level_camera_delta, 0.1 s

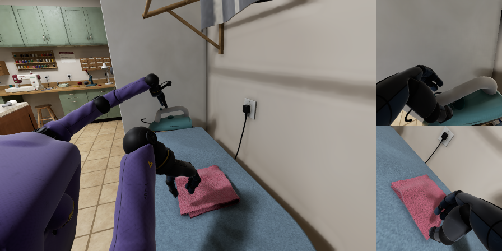R -30 344 400, -1 100 -1, 90 1 44, 26, tips 16 19 105, 26 61 106, 7 61 106. L -154 263 1052, 30 94 15, 35 4 -94, 46, tips 17 -10 105, 26 -71 106, 7 -71 106. Camera 1295, -1 36 93, 100 4 0

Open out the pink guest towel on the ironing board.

R500500500t500500500i500500501m500500501 L494497476502518503501t500500501i500500500m500500500
